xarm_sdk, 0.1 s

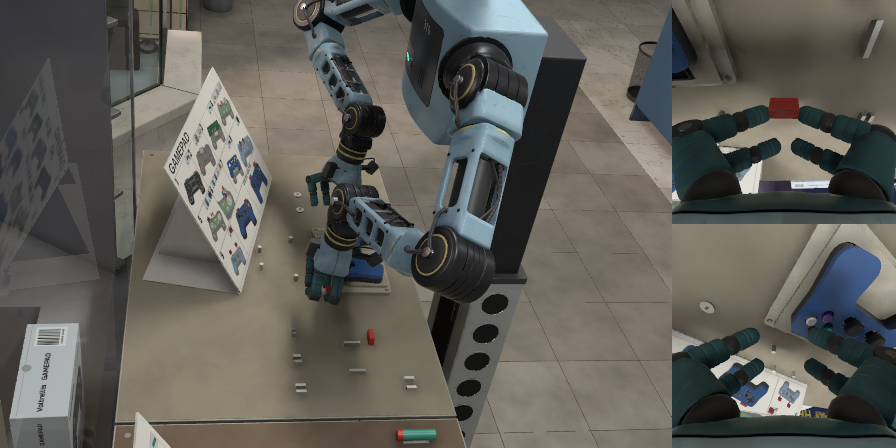R 227 -82 61, 24 14 -96, -51 86 0, 43, tips 19 -30 114, 19 29 114, -19 29 113, -19 -29 113. L 279 161 47, 21 -2 -98, 6 100 0, 22, tips 19 19 109, 19 -19 109, -19 -11 107, -19 15 107. Base. Camera 520 1326 1069, -18 -79 -58, -98 13 12
right.set_servo_cartesian([226.8, -82.1, 61.1, -179.8, 16.0, -149.2])
right.set_gripper_position(325)
right.move_thumb(18.6, -29.6, 113.7)
right.move_index(18.6, 29.4, 113.6)
right.move_middle(-18.6, 29.1, 113.2)
right.move_ring(-18.6, -29.0, 113.4)
left.set_servo_cartesian([278.9, 161.2, 47.4, -179.9, 12.0, 176.4])
left.set_gripper_position(166)
left.move_thumb(18.6, 18.7, 108.8)
left.move_index(18.6, -19.3, 109.3)
left.move_middle(-18.6, -10.5, 106.9)
left.move_ring(-18.6, 14.9, 107.1)
base.move(0.0, 0.0, 0.0)

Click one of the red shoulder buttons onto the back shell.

right.set_servo_cartesian([240.5, -149.3, 61.7, -179.5, 13.4, -149.2])
right.set_gripper_position(337)
right.move_thumb(18.5, -30.1, 113.8)
right.move_index(18.6, 30.4, 114.2)
right.move_middle(-18.6, 30.5, 113.6)
right.move_ring(-18.6, -30.0, 114.0)
left.set_servo_cartesian([265.0, 91.3, 47.0, -179.8, 12.0, 178.4])
left.set_gripper_position(48)
left.move_thumb(18.6, 16.5, 107.5)
left.move_index(18.6, -15.9, 107.5)
left.move_middle(-18.6, -11.8, 107.5)
left.move_ring(-18.6, 15.2, 107.3)
base.move(-0.1, 0.0, 0.0)
